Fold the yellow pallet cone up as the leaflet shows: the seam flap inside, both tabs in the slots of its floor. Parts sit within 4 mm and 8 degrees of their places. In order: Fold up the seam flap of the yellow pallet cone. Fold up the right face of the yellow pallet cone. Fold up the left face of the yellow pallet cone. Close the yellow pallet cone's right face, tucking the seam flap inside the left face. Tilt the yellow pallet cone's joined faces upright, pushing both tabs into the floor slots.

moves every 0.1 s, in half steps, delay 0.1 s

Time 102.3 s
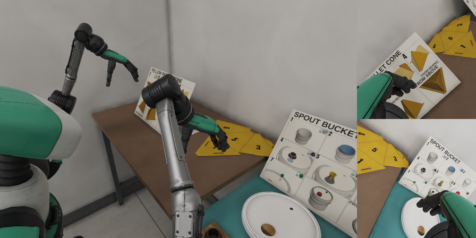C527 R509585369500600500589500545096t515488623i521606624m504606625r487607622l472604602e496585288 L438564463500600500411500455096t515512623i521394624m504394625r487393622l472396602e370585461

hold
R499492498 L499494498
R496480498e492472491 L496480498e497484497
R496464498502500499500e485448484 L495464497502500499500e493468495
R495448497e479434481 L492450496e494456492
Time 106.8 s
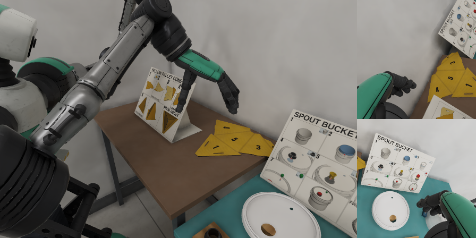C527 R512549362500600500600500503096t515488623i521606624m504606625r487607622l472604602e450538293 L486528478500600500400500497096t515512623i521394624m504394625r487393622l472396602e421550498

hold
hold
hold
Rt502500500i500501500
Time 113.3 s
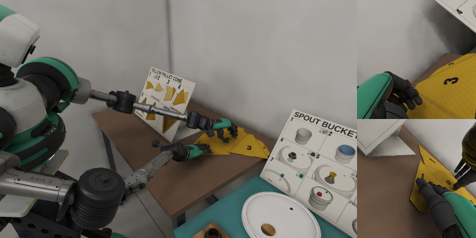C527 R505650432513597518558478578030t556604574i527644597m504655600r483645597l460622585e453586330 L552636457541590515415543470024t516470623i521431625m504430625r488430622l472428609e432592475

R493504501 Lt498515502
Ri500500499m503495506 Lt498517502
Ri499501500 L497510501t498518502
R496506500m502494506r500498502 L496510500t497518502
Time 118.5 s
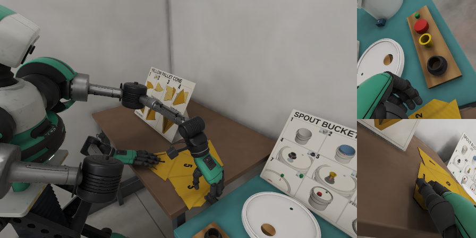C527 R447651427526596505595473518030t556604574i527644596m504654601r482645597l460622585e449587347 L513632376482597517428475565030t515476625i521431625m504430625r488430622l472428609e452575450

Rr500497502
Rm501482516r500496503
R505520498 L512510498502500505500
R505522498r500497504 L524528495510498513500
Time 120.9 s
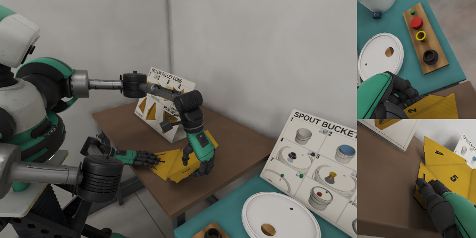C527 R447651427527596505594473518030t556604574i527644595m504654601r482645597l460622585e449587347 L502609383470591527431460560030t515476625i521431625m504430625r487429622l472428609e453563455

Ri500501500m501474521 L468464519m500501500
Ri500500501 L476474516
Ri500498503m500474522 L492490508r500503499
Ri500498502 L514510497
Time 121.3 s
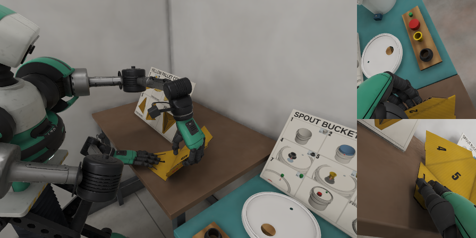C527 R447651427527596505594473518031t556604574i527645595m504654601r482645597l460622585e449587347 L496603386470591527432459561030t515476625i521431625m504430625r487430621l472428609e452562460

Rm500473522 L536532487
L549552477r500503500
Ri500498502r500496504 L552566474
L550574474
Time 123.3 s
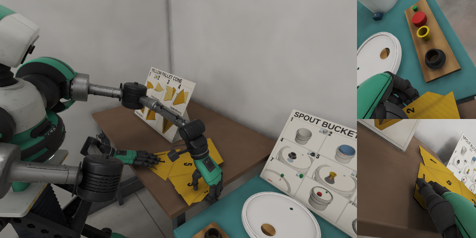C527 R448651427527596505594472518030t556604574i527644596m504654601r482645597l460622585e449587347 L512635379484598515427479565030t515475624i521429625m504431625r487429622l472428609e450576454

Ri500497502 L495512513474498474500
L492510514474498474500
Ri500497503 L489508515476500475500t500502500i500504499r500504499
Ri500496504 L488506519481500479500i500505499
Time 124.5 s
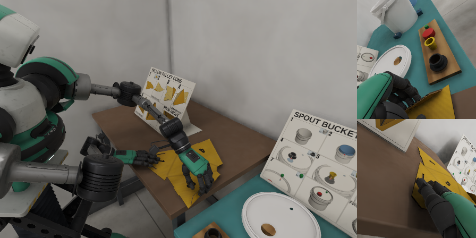C527 R447651427527596505594472519029t556604574i528643597m506653602r484644598l460622585e449587347 L507636384499600500425499566023t516464622i521426626m504426627r487427622l472429609e442581470

L495520513519500521500i500507499m500508497r500506500l500499500
Rm496472522r498497503 Li500509498m500510497
Ri498498502 L495522513m500512497r501506499
L494522515506498507500i500509499m500513498e502496501
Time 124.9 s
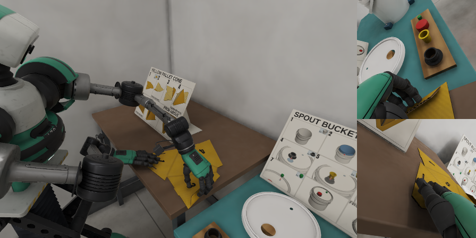C527 R447651427527596505594472519030t556604574i527644597m506654601r483644598l460622585e449586347 L506636384492599507426490566034t515475624i521427626m504425626r487429622l472428609e445579467

Rm496472522r497497504 Li500510499m500514497r501505499
Rm496472522 Lm500515497
Rr498497503 L494522515502498505500i500511498m500516496r500505499
Rm495472522r498498502 L498520510495498496500m500516496
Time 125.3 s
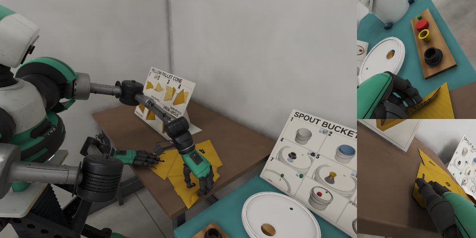C527 R447651427527596505594472520030t556604574i527644597m506654601r482645598l460622585e449587347 L507636384492599507426490566033t515475624i521428626m504426626r488431622l472428609e445578467

L500516506488500486500i499511498m501517496
Rr498498503 L502510505482500481500i499509498m501516496r500502500
Rr499497503 L505504504480498481500r500499500
Rr500498502 L505500504480498481500m500512496r500497501
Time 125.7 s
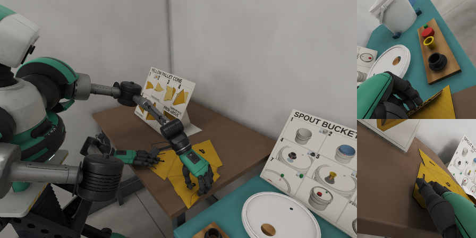C527 R447651427527596505594472520030t556604574i526644597m505654601r481645598l460622585e449587348 L508636383506600495426508566026t515475625i521434625m505434625r488434621l472428609e441582472

Rm496473522r500498502 L500500504482500481500m500509496r500496500
Ri500497503r500497503 L497500507488500488500i500502499m500506497
L493502510i500500499m500504498
Rr501497503 L493504512501500503500i501500500m500503498
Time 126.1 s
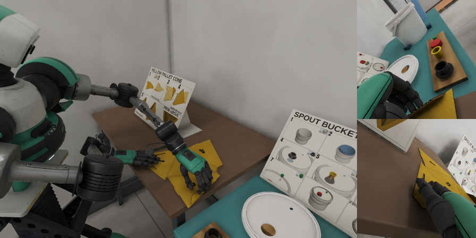C527 R447651427527596505594473520030t556604574i526644597m505654601r481645597l460622585e449587347 L508635383516598485427521565024t515475624i521435624m504436624r488430621l472428609e436584476

L490506513506500507500t500501500i501500500m500503498
L492508514513498514500i501500500m500503498
Rm495472522 L493510510519498521500
L497514507524500525500i499501500
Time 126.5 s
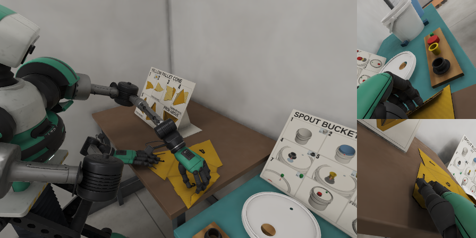C527 R447651427527596505594472520030t556604574i526643597m505654601r482645597l460622585e449587347 L506635385508599493426511566029t515476624i522432625m504431625r488430621l472428609e438582475

Rr501498503 L497518507524500525500i499501500m500506498
Ri500497504 L498520506522500525500
L500522506519500521500m500505499
Rr501498502 L500520504513500514500i500502500m500497502
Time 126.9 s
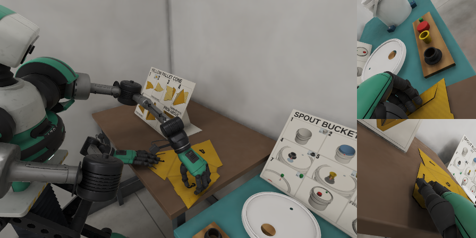C527 R447651427527596505594472519030t556604574i526644597m505654601r482645598l460622585e449587347 L505636385493600506426491567027t515476624i521431625m504437623r488430621l472428609e444579469

Rr501497503 L500520506m500495502
Ri501498503 Lm500495502
Rr501498502
Ri501498502 L500518506
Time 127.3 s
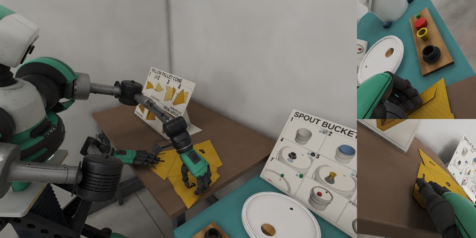C527 R447651427527596505594473519030t556604574i527644597m505654601r482645597l460622585e449587347 L505636385492599507426489566029t515476624i521430625m504432625r488430621l472428609e444579468

Rm495471522 L498498504m500498500
Rr502497503 L500474500e510478496
L502450490504500506500m500499500
Ri500497503 L503440477506502507500
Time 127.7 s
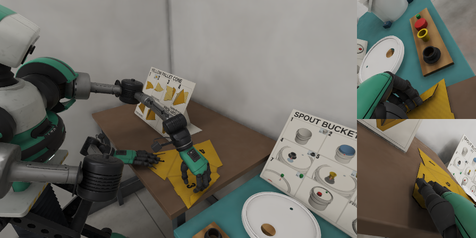C527 R447651427527596505594472519030t556604574i527644597m505654601r482645597l460622585e449587347 L504631385490599509426486566030t515476624i521432625m504430625r488430621l472428609e446575467

Rm494472522 L508458460511508511500i500499500
L516484446515514515500
Rr501497503 L518516447517518516500
L515540459515518515500i500499500
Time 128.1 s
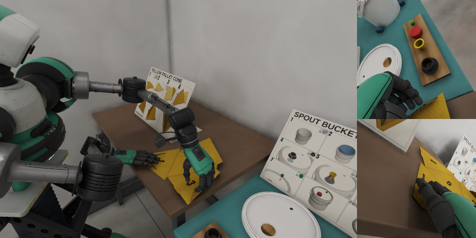C527 R447651427527596505594472519030t556604574i527643597m505654602r483644598l460622585e449587347 L506626376482596519434473570030t515476624i521431625m504430625r488430621l472428609e452572453

Rr501497504 L509554480511514509500
L502554496507510505500
L491538511502508501500
Rr501498503 L481516520498508499500
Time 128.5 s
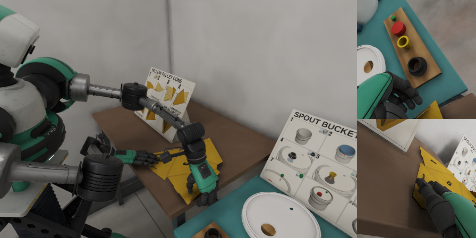C527 R447651427527596505594472519030t556604574i527643597m505654601r483645598l460622585e449587347 L506636374479594527442466574030t515476624i521431625m504430625r488430621l472428609e452575446

Rm494473522 L478492526493514497500
Rr500499502 L481476525490520498500
Rr500498502 L491466520488528502500e494488539
L497462516487532505500
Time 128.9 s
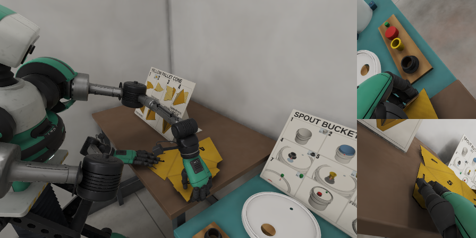C527 R447651427527596505594472519030t556604574i527644597m504654601r483645598l460622585e449587347 L501631378484596523452472583031t515476624i521430625m504430625r488430621l472428609e451575456

Rr500497503 L502462516485534509500
Rr500498501 L503466519485536509500i500501500
L506472522487536510500
Rm494473521r500499500 L504472526488536512500i500502500
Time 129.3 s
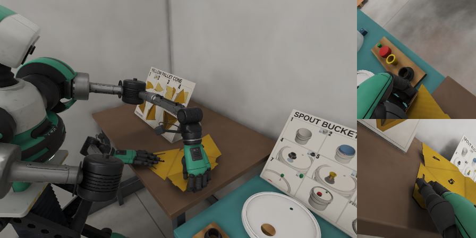C527 R447651427527596505594472519029t556604574i527643597m504654602r482644599l460622585e449587347 L501623382484597517479479596031t515476624i521429626m504430625r488430621l472428609e450574458

Rr500499500 L505468528488534512500
Ri501498503r500499500 L505464535486534512500
Rr500499499 L500458550485532509500i500503500
Rr500500498 L494454565484528506500
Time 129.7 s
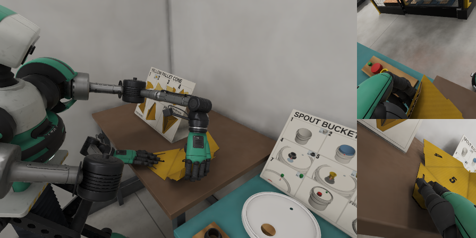C527 R447651427527596505594472520030t556604574i527643597m504653602r483644599l460622585e449587348 L501616389481597513501487599031t515476624i521429626m504430625r488430621l472428609e450573459

Rr500501497 L491460577484512502500
Ri500497503r500502496 L491472583484496497500i500503499e465500578
Rm494473520r500502495 L490484585488484493500e450500592
Rr500503494 L489492582492478488500e441500592
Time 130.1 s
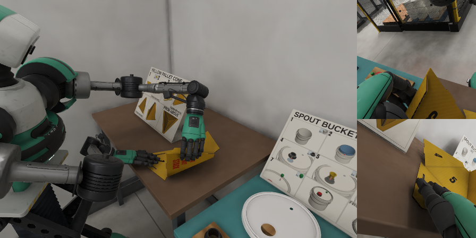C527 R447651427527596505594472520030t556604574i526644597m504654601r482646596l460622585e449587347 L498609406485599501500499600030t515476624i521430625m504430625r488430621l472428609e443573474

Ri501498502m494473521r499503494 L487502581496476483500i500503499
Rr500499501 L488508580499476482500
Ri501497503r500498504 L491504568503476484500m500501500
L495490548503476488500i500501500r500501500
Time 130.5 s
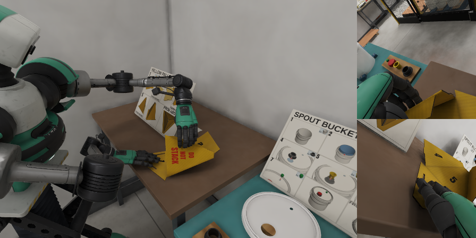C527 R447651427527596505594473520030t556604574i527644596m504654601r482646595l460622585e449587347 L496609420497600500485500599029t515476624i521433625m504430625r488429621l472428609e429573490

Rm495472522r500499503 L500460520502476494500i500499501
L509434499501476498500i500498501
Rm495472523 L524438499502472501500
Ri501497504r500499501 L537466509504466502500
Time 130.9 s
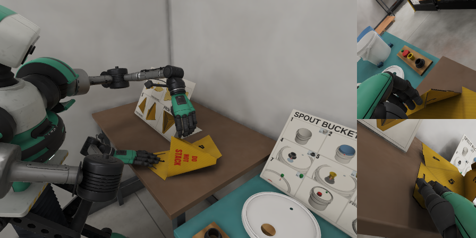C527 R447651427527596505594473519030t556604574i527644596m504654601r482646597l460622585e449587347 L497599422500600501467499594030t515476624i521431626m504431625r488430621l472428609e426568493

L549492523506462502500
Ri501496504r500499501 L555508530505462504500e512488492
Ri501497503r500498501 L558516531507462505500
Ri501497503r500500499 L560514532507462505500
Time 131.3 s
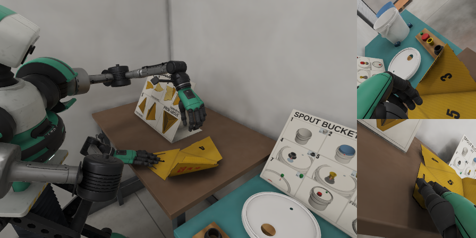C527 R447651427527596505594473519030t556604574i527643597m504654601r482645598l460622585e449587347 L507598428496600504443495582030t515476624i521431626m504431625r488430621l472428609e429566492

Rr500499500 L558518533507462505500
Rm496472522r500500499 L556518532506462502500
Rr500500499 L551522533505462504500
Rr500500498 L547526533507462505500
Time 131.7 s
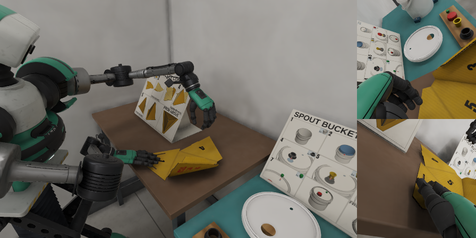C527 R447651427527596505594472519030t556604574i527643597m504654601r482645598l460622585e449587347 L517602435491599506423490563030t515476624i521431626m504431625r488430621l472428609e433566488

Ri501497504r500500498 L544530534506462507500
Rr500501496 L540534534506462507500
Rr499502495 L537538535505462509500
Ri501498502m495471522r499502495 L535540536505464509500
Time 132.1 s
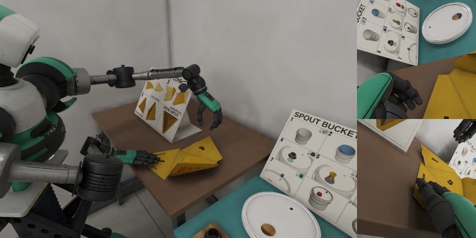C527 R447651427527596505594473519030t556604574i527644597m504654601r482646596l460622585e449587347 L525608442484599506410483539030t515476624i521431626m504431625r488430621l472428609e436567485

Rr500500499 L530546537503464508500
Rr500500502 L526552537503462508500
Ri501496503r500498504 L524556536502462510500e514504482
Ri501496504 L521560537502464512500
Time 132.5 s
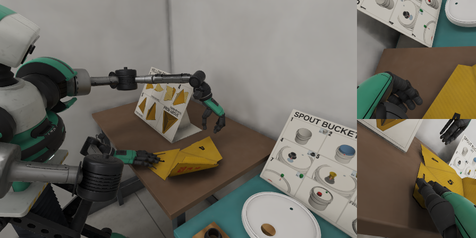C527 R447651427527596505594473519030t556604574i527644596m504654601r482647595l460622585e449587347 L529618449476597503404476513030t515476624i521431626m504431625r488430621l472428609e439568481

Rm496470523 L520560539502464512500
L519556538502466512500
Ri500496505r500499501 L513536525501478507500
hold
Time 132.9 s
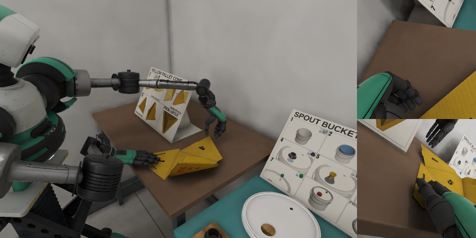C527 R447651427527596505594473519030t556604574i527644596m504654601r482645596l460622585e449587347 L532628456469595497405468492030t515476624i521431626m504431625r488430621l472428609e442570476

Ri500496504r501499502
Ri500496504
hold
Rr500499501
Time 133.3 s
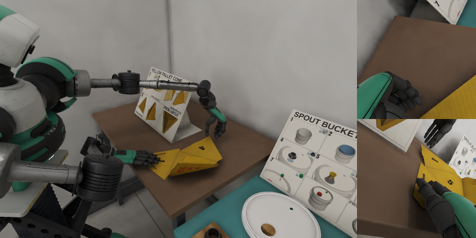C527 R447651427527596505594473519030t556604574i527643597m504654601r482646597l460622585e449587347 L532628456469595497405469491030t515476624i521431626m504431625r488430621l472428609e442570476

Rm496471522r501500500
Rr500499500 L504502500
Rr500499501
hold
Rr500499502
Rm495472522r500498502
L502514501499498502500
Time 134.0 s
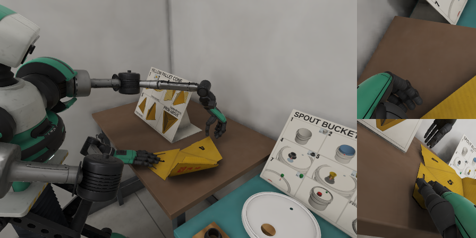C527 R447651427527596505594472519030t556604574i527643597m504654601r482645597l460622585e449587347 L532628456469595497405469492030t515476624i521431626m504431625r488430621l472428609e442570476

Ri500496505r500499501 L499532502500494504500
Rr500499502 L493540501500492504500
L487536499500494504500
Rm495473522r500499501 L480524502501496503500
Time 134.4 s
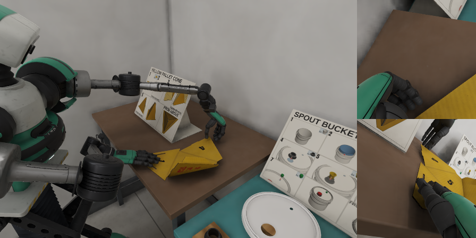C527 R447651427527596505594473519030t556604574i527644597m504654601r482646597l460622585e449587347 L531633456467594496406467488030t515476624i521431626m504431625r488430621l472428609e442573475

Ri500497504r500498502 L472510504
L469488506500500500500
Ri500497503r500499501 L472464504499504497500
Ri499497504m496473522r500499500 L472440499499506491500
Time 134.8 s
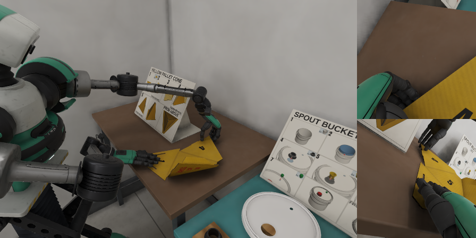C527 R447651427527596505594472519030t556604574i527644597m504654601r482645598l460622585e449587347 L525633457467594496407467487030t515476624i521431626m504431625r488430621l472428609e437572482

Rr500499500 L469428491500508485500e460472553
Ri500497503r500499499 L462428482501510481500
Ri500497503r500499499 L456434471501510481500
Ri500498501m496472522r500499499 L453444463500516485500
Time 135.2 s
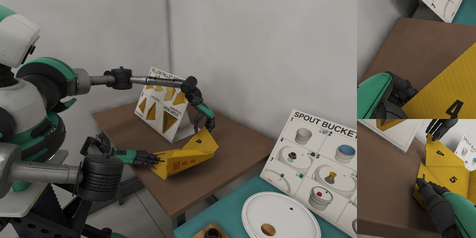C527 R447651427527596505594472519030t556604574i527644597m504654602r482645598l460622585e449587347 L516617453480598499402480493031t515476624i521429626m504431625r488430621l472428609e427567493

Ri500497502r500499498 L454454461499526487500i500502499
Ri500496503r500500497 L454464461498532488500
Rr500498499 L454474459498536488500i500503499
Ri500495504r500500497 L455484457497536488500
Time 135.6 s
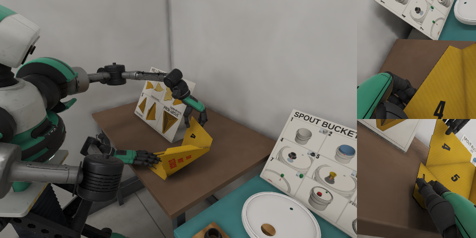C527 R447651427527596505594472519030t556604574i527643596m504654601r482644596l460622585e449587347 L508609446489599502401489510030t515476624i521430625m504431625r488430621l472428609e420565498

Ri500496504r500499502 L455496457497536488500
Ri500497503r500501501 L456506455496536490500
Ri500497504m496471522r500500502 L459514452496536494500
Rr500499502 L462522451497538497500i501503500
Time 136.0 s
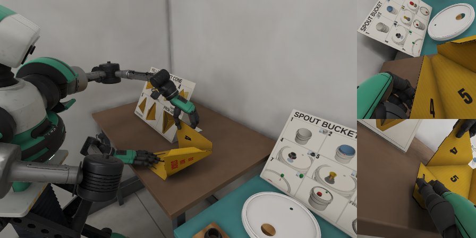C527 R447651427527596505594473519029t556604574i527643596m504654601r482645596l460622585e449587347 L499608437500600502406499535031t518476625i520429625m504431625r488430621l472428609e413565502

Ri500496505r500500502 L463536449497540501500t495499500
Rr500501499 L466552451498542506500t493500500i504506500
Ri499496505m498472521r500500501 L475572450499542508500t491500500i505508500e515516489
Rm499473521r500501499 L487586453501544509500t490500499i506512499
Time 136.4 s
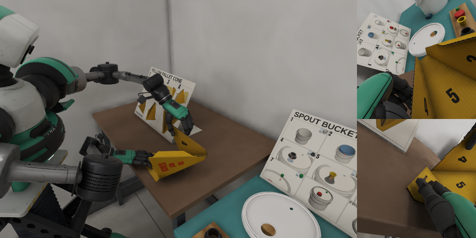C527 R446651427527596505594472519029t556604574i527642597m503653602r482645597l460622585e449587348 L493612427503600501418502557034t519476625i518423626m504431625r488430621l472428609e414567501

Ri499497504r500501499 L498584458500544506500t493499499i504513499
Ri499498503r500502497 L502580464500542506500i502513498
L502578470500538506500i501514498
Ri498498503m495473522 L500580480501534507500t501500500i501514498
